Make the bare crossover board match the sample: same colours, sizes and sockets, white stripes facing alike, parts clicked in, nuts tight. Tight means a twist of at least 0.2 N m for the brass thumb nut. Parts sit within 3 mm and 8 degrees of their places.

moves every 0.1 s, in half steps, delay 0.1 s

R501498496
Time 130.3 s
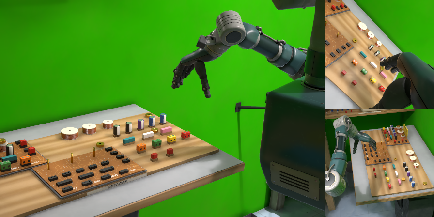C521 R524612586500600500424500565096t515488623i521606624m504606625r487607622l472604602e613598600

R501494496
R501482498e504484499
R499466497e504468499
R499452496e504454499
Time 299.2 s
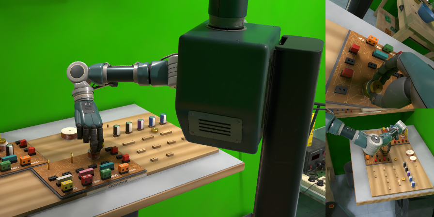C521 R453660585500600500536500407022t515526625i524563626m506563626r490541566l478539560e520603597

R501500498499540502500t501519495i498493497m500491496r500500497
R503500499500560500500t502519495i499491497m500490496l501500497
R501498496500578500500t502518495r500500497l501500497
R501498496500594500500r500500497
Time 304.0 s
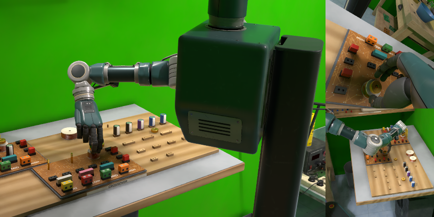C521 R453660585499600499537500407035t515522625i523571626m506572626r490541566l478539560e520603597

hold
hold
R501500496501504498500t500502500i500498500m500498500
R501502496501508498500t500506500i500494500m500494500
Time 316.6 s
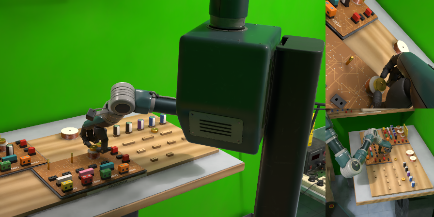C521 R453665586500600501426500567014t517526607i517568608m506543574r490540566l479539559e554627581

R501498498500506500500t500497499i500495500
R501498496500506500500t500502498i500497498
R501500496500506500500t500510496i501491495m500500497r500500498l500500498
R503498497500510500500t501517494i503485491r500500497
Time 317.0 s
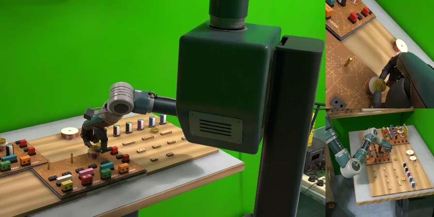C521 R453665586500600500428500570014t517525606i518564608m506543574r490540566l479539559e553628580

R503498497500520500500t502517493i504484491m500500497l501500497
R503498497502530501500t502518492i504482490m500500497r500500497
R502498494502540501500m500500497r500500497l501501498
R499500496500548500500m500500497l501501498e462526467
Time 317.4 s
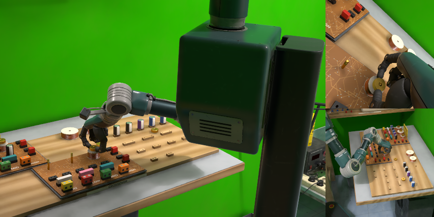C521 R454665586500600500438500578010t517528606i525563608m506543571r490540563l479539556e551631577

R503500497500554500500t505517492m500500497r500500497l500500498
R505500497500556500500m500500497l500500498
R505500497500556500500
R506500496500552500500t507517491m500500497r500501498l500501498
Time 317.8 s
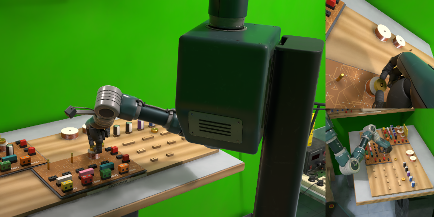C521 R453664585499600500469500595010t513529607i517564608m506543567r490540559l479540554e542636570

R506500496501534498500
R506500496501516498500
Rt508517491m500501499r499501499l500501499
hold
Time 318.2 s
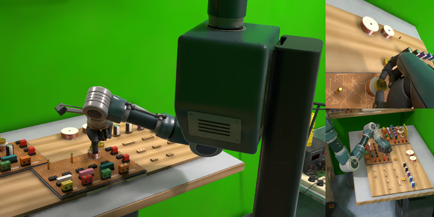C521 R453664585500600501492499600010t513529607i518564608m506543564r490541558l479541552e536639564

Rt506513494i502486493r500501499
R505496497t502505498i500495498r501500500
R505490497t500499500i500501500m500499501r501499501l500499501
R505478497t500498500
R502466501500500500500t499497500i500502499e491492516
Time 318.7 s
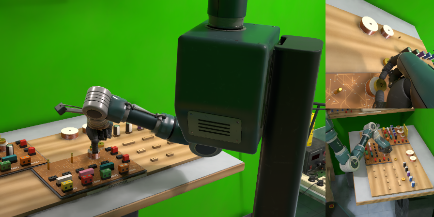C521 R454664585500600500493500600011t513529607i518565609m506544563r491541557l478541552e536639564

R491454510500490500500t500496500i500504500m500500501
R481448525500476500500t502493501i499507500m500500505r499499502l501499503
R469458544500458500500t503495500m500500506r499501505l501499504
R461476561500444500500m500500506r499501505l500499503
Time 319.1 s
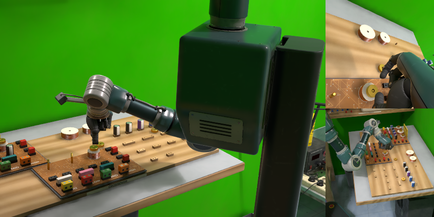C521 R452655588500600501486500599017t513524607i518569608m506543565r491540558l478540553e534636569

R457490566500436500500t502500499m500500505r500499503
R456498564499434502500m500500504r500499503l500500502
R457502560499432502500r500500502
R458500558501432503500r500500502
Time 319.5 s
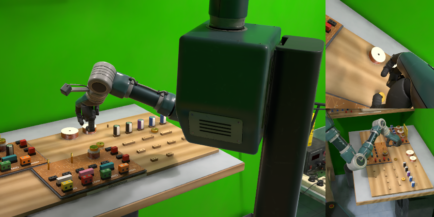C521 R444653601501600500446500584021t516521606i517572608m506543573r490540563l478539556e537629580

R458500558501434503500r500500502l500500502
R457500560499434502500
R458500564499438502500
R461498563499444502500l501500501
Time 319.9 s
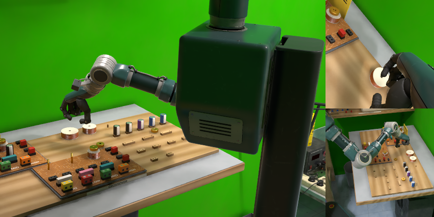C521 R435653613501600500414501551021t516521606i517572608m506543574r490540566l478539559e536620589

R467498550501458503500
R476498534501472503500
R489498515501486503500
R497498503
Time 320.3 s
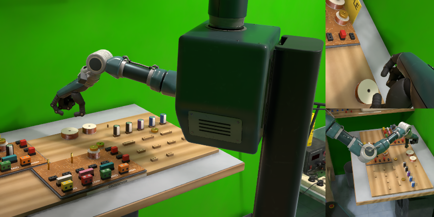C521 R427653624500600500402500522021t516521606i517572608m506543574r490540566l479539560e528614593

hold
R501500498500500500500
hold
R501498496
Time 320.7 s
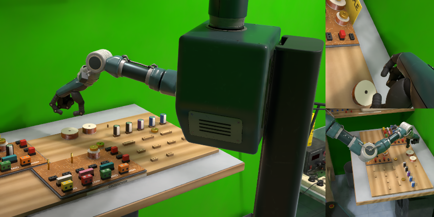C521 R427653625500600500402500519021t516521606i517572608m506543574r490540566l479539560e527613593

hold
hold
hold
hold
Rt501499501i499501501m500500501
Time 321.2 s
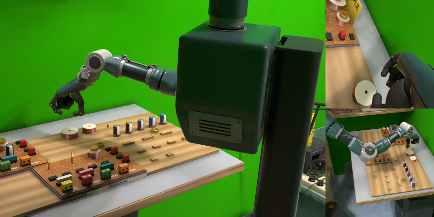C521 R427653625500600500402500519021t516521606i517572608m506543574r490540566l479539560e527613593

Rt501495509i499508510m499501512
Rt501484516i501521516m499510532
Rt501474516i504528514m499538547
Rt499472508i504524505m501560538
Ri504509501m501553519
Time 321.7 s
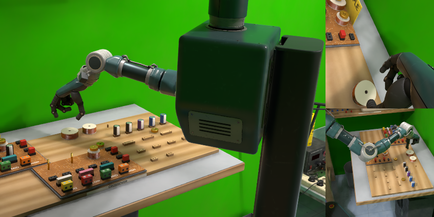C521 R427653625500600500402500519052t518506622i518594624m505553607r490540566l479539560e527613593

Rt498492498i504503499
hold
hold
R503508499t499507502i501495501m500499500
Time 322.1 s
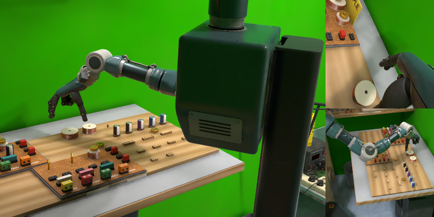C521 R427653625500600500402500519096t516489623i523605624m506605626r490540566l479539560e527613593

R505518497t499511501i501489501m500493499
R506526496t500510501i500486501m500489499
R506526496t500506500i500495500m500489500
R506528496t500505500i500496500m500494500
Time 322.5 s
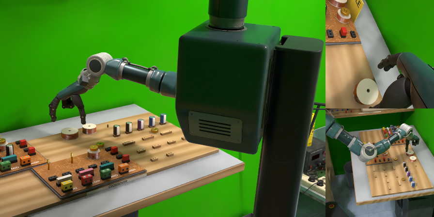C521 R427656625500600500402500519084t515498624i524595625m506599625r490540566l479539560e528614592

R503530497t500502500i500499500m500499500
R503530497t500509501i500495500m500497500r500500499l500500499
R501530496t500501500i500499500l500499500
R501526496t500506500i500498500l500500499
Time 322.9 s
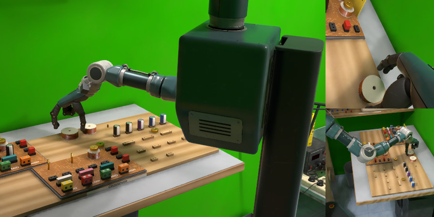C521 R428663625500600500402500519074t515503624i524591625m506593625r490540566l479539560e528616591

R501522498t500497500i500501500l500500501
R501512498t500498500
hold
hold
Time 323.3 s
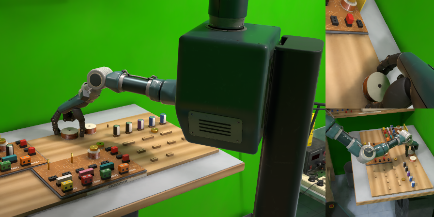C521 R428668625500600500402500519071t515504625i524590625m506591625r490540566l479539560e527618589

Rt500502500i500497500m500497500
Rt500504500i500495500m500495500
Rt500504500
Rt500504500i500495500m500495500
Rt500504500i500495500m500495500
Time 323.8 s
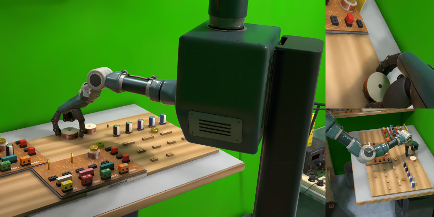C521 R428668625500600500402500519064t515507625i524586625m506586625r490540566l479539560e527618589

Rt500504500i500495500m500495500
Rt500504500i500495500m501495500
Rt500504500i500495500m501495500
Rt500504500i500495500m500495500
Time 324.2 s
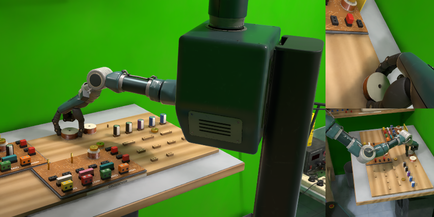C521 R428668625500600500402500519054t515511625i524580625m506581625r490540566l479539560e527618589

Ri500499500m500499500l500500499
Rt501512499i499496500m500495499r500501498l500500498
Rt501519498i499492499m500492498r500500497l501500497
Rt501521497i499490498m500491497r500500497
Rt501521496i499488498m500488497r500500497l501501497
Rr500500497
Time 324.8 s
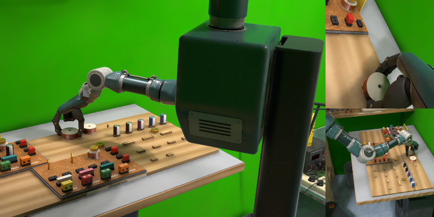C521 R428668625500600500402500519051t515513625i524578625m506579625r490540563l479539557e528618589

R501496498r500500497l500500498
R501492498t502521497r500500497l500500498
R501482498
R501468496r500501497l500501498
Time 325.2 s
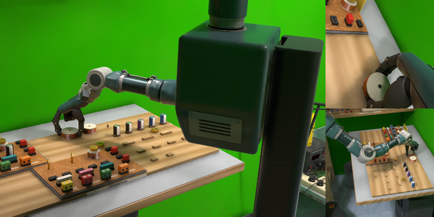C521 R428667625500600500402500519050t515513624i524578625m507579625r490540559l479540554e527618589

R502448492500498500500
R504432482500494500500
R509438446500490500500r499501499l500501498
R516456404500484500500
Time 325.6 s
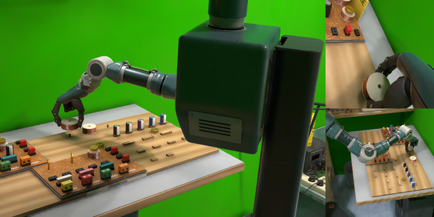C521 R428657623500600500401500517050t515513624i524578625m507578625r490541557l478541553e529615592

R526482374500478500500
R531494367500476500500m499490498r500502499
R534502364498476499500
R530500369498478499500
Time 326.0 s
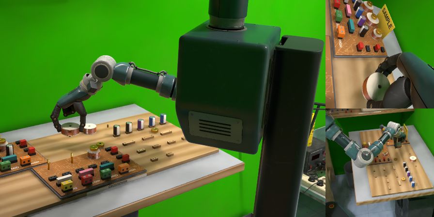C521 R433653598499600501400499502050t515513624i524578625m506578625r490542556l478542551e537617591

R525500384498482499500
R519504403500486500500
R513514433
R507518460498496499500
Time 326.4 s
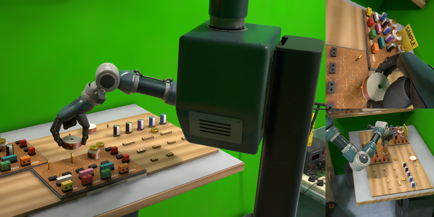C521 R438654576499600501400499490050t515513624i524578625m506578625r490543556l478542551e542621589

R504512482
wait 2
R501498498
hold
R499498497502500501500
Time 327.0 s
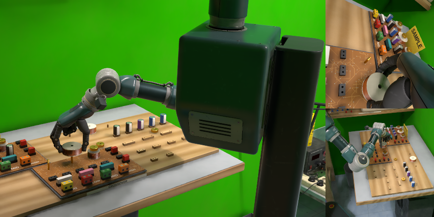C521 R438656573500600500401500490050t515513624i524578625m506578625r490543556l478542551e543623587

R499498497503500499500
R499500497
R499504497
R499506497
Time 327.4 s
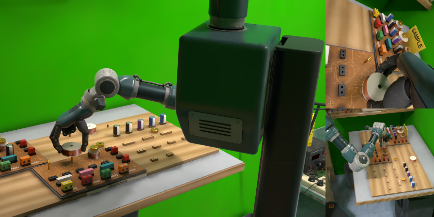C521 R438657574500600501401500490050t515513624i524578625m506578625r490543556l478542551e542623587

R501506496
Rt500522497m501490498
hold
hold
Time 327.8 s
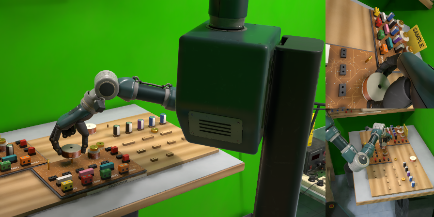C521 R438658573500600501401500490050t515513624i524578625m506578625r490543556l478542551e542623586

R503506497
R503516497
R503524497
R503524497
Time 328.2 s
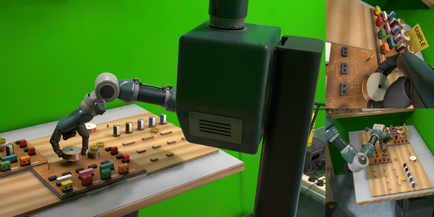C521 R438660573500600501401500490050t514513624i524578625m507579625r490543556l478542551e542624586

R503522497t503522497
R501518498
R501510496
hold
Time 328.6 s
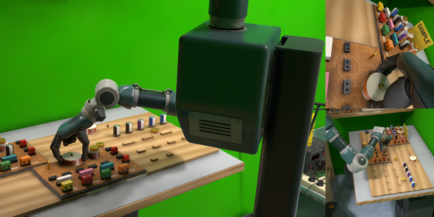C521 R438665573500600501401500490050t515513624i524578625m507579625r490543556l478542551e543625585

R501498496
hold
Rt502516498i499492499m500492498
R501496496t501506500i500497500m500497500
R501490498t500499500i500501500m500501500
R501476498t500499500i500501500m500501500
R502462501t500499500i500502500m500502500
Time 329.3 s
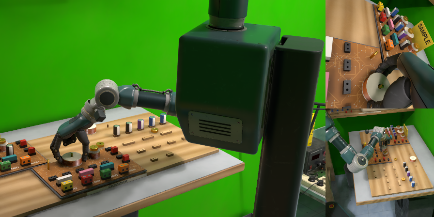C521 R438664573500600501401500490053t514511625i524579625m506580626r490543556l478542551e543625585

R510448509502498501500t500498500i500502500m500502500
R524442524500494500500t500495500i500506500m500506500r500499501l500499501
R547454551500488500500i500507500m500507500r500499502
R570478575500484500500t501497500m500505500r500498506l501498505
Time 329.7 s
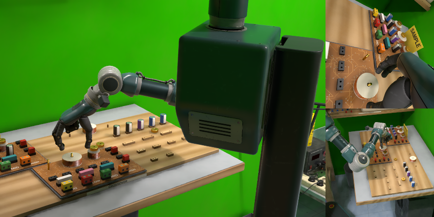C521 R441654577500600501401500487061t514508625i524583626m506584626r490543556l478541551e544621589

R584494590500480500500r500499504l501499504
R589498594498476499500r500499507l501498504
R589498594500474500500l501498503
R587498594500474500500r500499504l501499503
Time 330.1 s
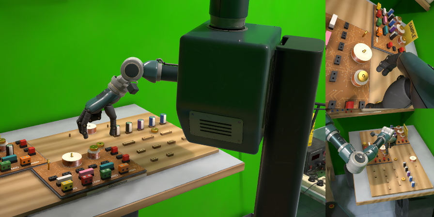C521 R458653596500600501404500472066t515506625i524587625m507587626r490541563l479539556e560607597

R587498594500472500500r500500502
R587498596498472499500r500500501e533470502
R587498594501472498500l500501501e521486499
R586498591501474498500e510490501
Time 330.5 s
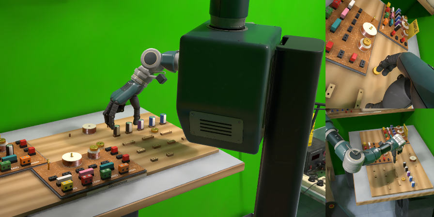C521 R476652616499600500411499454066t515506625i524587625m507587626r490540566l479538558e571596600

R586498591501476498500
R582504590501476498500
R570520575501480498500
R554536555501484498500
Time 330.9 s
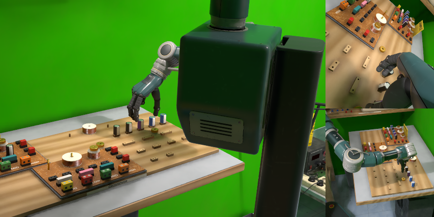C521 R493653635499600500420499440066t515506625i524587625m507587626r490540566l479539559e572594600

R533546528501490498500
R512542508501494498500
R503526497501496498500
R499508496
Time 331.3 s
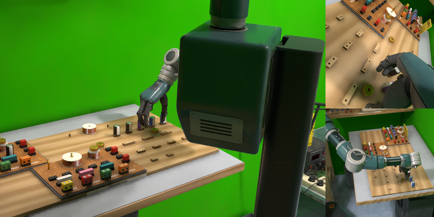C521 R498661641499600500424499435066t515506625i524587625m507587626r490540566l479539559e568597600

hold
R501498496
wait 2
R505510497t500505500i500495500m500494500
R509524497t500511500i500489500m500489500
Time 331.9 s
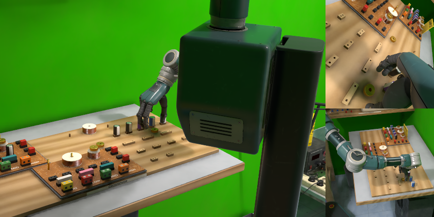C521 R498662641500600500425500434066t515506625i524587625m507587626r490540566l479539559e567598600

R510532495t500511500i500488500m500488500
R506528496t500510500i500494500m500494500
R501516496t500503500i500495500m500495500
R501504496t500503500
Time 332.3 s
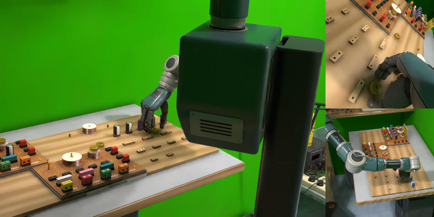C521 R499668641500600500425500434044t515517625i524576626m506576626r490540566l479539559e566601599

Rt500502499m500497499
R503500497t500511498i499494499m500494498r500500498l500500498
Rt501516496i499491498m500491497r500500497
Rt501512498i499493499m500493499r500500497l501500497
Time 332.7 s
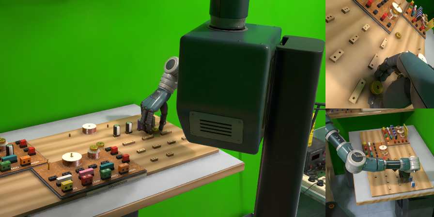C521 R499668641500600500425500434036t515521624i524573625m506572625r490540566l479539559e565601599

Rt500506499i500496499r500500497
Rt499500501r500500497l501501498
Ri500498500m500497500r500500497l500500498
Rt500499501i500500501m500498500r500500497l500500498
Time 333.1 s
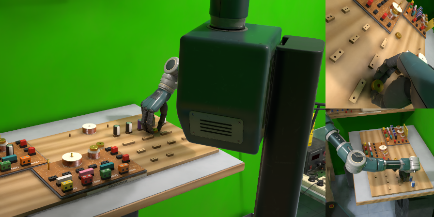C521 R499668641500600500425500434021t516530623i523566624m506566624r490540562l479539556e565601599

Rt500501500i500500501l500500498
Rt500503500i500498500m500498500r500501498l500501499
Rl500501499
Rm500497500
Rt500504499i500498500m500496499r499501499
R503498499i500497500
Rt500505499
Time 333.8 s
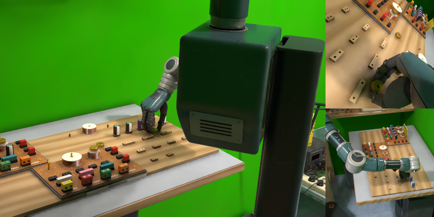C521 R499668641500600500425500434021t516529624i524565625m507565625r490541558l479540553e565601599

hold
R501498496t500504499
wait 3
R501496498
hold
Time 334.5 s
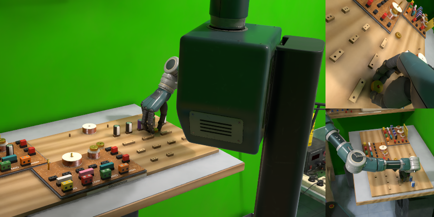C521 R499668641500600500425500434020t516529624i524564625m507565625r490542558l479541553e565601599

hold
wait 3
R504496495
hold
hold
